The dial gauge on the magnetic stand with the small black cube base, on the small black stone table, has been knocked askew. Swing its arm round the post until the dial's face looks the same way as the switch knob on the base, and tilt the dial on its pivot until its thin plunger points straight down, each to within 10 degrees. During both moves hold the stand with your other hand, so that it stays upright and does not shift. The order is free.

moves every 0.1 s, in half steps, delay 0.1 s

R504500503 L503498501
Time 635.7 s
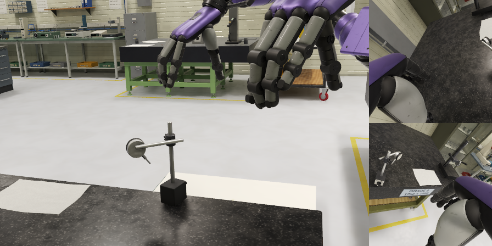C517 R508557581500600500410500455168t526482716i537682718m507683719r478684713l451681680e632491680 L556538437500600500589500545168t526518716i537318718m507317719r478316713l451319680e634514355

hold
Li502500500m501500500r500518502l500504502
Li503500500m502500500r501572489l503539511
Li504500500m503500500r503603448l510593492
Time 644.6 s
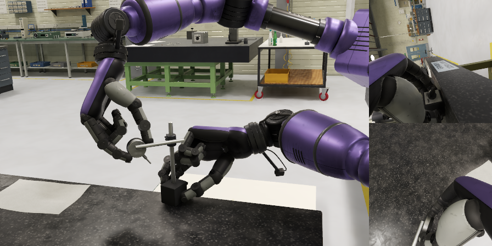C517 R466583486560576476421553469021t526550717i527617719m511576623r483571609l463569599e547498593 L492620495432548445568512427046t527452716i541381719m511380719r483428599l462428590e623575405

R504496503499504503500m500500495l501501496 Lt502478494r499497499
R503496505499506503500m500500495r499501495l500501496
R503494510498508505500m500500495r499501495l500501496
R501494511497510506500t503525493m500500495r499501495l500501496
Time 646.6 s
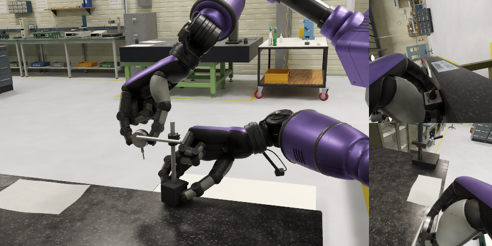C517 R469583504487589456408506540021t525550717i527616719m512579609r482575598l461573589e572472623 L492619495432548445568512427045t526452716i541382719m511381718r482425598l461426589e623575405

R515496515509520509500e470508453
R511496512509514504500e470512457
R507498508507510501500e471514463
R505496504504506500500e472518470
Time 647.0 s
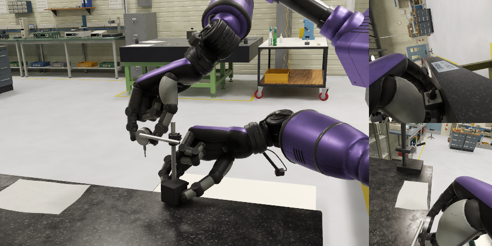C517 R471583508473589464416496553022t526549717i527616719m512579609r482575598l461573589e570473620 L492619495432548445567512427045t527452716i541382719m511381718r482425598l461426589e623575405

R503496505503504501500e473522476
R506496506504504503500e474522478
hold
hold
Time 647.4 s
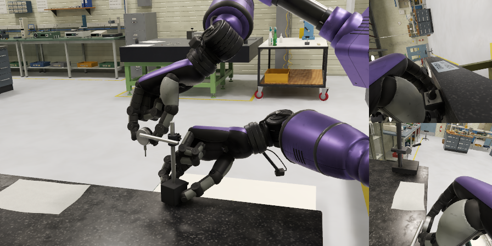C517 R471583508470590467418494557022t526549717i527616719m512579609r482575598l461573589e568475619 L492619495432548445567512427045t527452716i541382719m511381718r482425598l461426589e623575405

hold
L503498501500500500500
hold
hold
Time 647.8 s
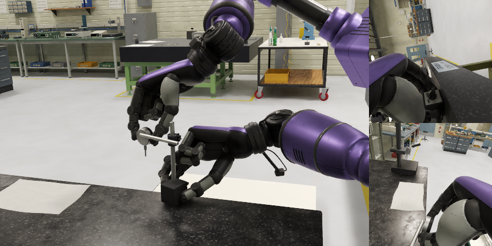C517 R471583508470590467418493557022t526549717i527616719m512579609r482575598l461573589e568476619 L492619495432548445567512427045t527453716i541382719m511381718r482425598l461426589e623575405

hold
Rt501516496i502483496 Lt502487497i499507499m499507498
Rt500503499i500497499l500500501 Lt500498500i500501500m500501500l500500501
Rt500499500i500501500l500500501 Lt500501500i500499500m500499500l500500501
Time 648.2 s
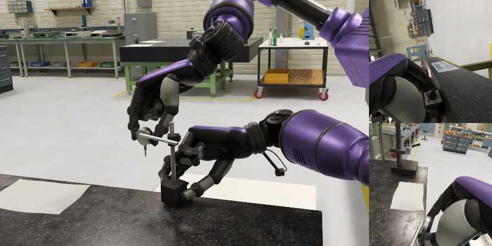C517 R471583508470590468418493557022t526549717i526616719m512579609r482575598l461573589e568476619 L492619495432548445567511427045t527453716i541382719m511381719r482425598l461426589e623575405

Rt500498500i500503500l501500500 Lt500502500i500498500m500498500l501500500
Rt500497500i500503500l501500500 Ll501500500
R504496503t500497500i500502500
Rt500497500i501501500
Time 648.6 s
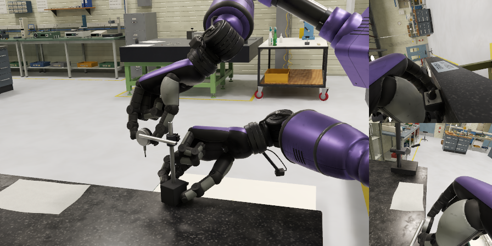C517 R471583509470590468418493557027t526547717i526621720m512579609r482575598l461573589e568476619 L492620495432548445567511427050t527455717i542379719m511378719r482425598l461426590e623575405

L503496501
Rt500493500i501506499m500499506r500497504l501498503 Lt500507500i500493500m500494500r500501503l501501502
Rt500489501i500510500m500499510r501495506l501498504 Lt500513501i500489500m500487500r501504506l501503506
Rt500490500m499499510r500497511l502497510 Lr500504512l502504509
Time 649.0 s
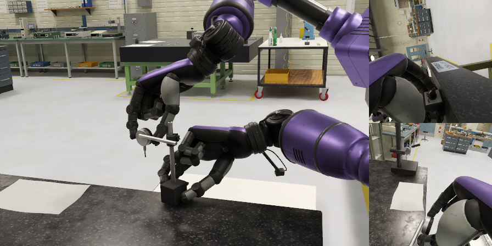C517 R471583509470590468418493557031t526543717i527622719m512578610r482574598l461573589e568476619 L492619495432548445567512427053t527456717i542378719m511377719r482425599l461426590e623575405

Rt500494500m499500511r500499506l501499507 L503498501t500508501i500494500m500494500r500501508l501502505
Rm499499510r500499504l501499504 Lr500501505l500501503
Rt500499500m500499508r500500504l501500503 Lm500501500r500500504l500500503
Rm500500504l501500503
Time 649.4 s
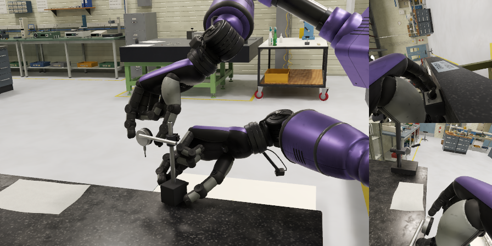C517 R471583509470590468418493557045t526533717i527631720m511577625r482571608l462570598e568476619 L492619495432548445567512427076t526468718i542367719m511366719r483428609l462430598e623575405

Rm500500502r500500504 Lr500500504l501500503
R505490504t500497500i499502500r500500504l500500503 L510494506t500506500i500494500m500494500r500500503l501500503
R513468511r500500504 L527484517500498500500r500501503
R519448519t500495500i499505500r500500503l501499502 L545472528t500506500i500494500l501501502
